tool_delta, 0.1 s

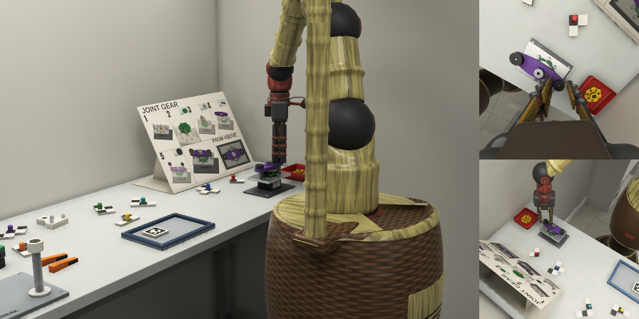R 120 493 1976, -1 100 0, 3 0 100, 34. Camera 599, 0 25 97, 100 1 0

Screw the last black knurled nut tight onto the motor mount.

R500499501500500443480
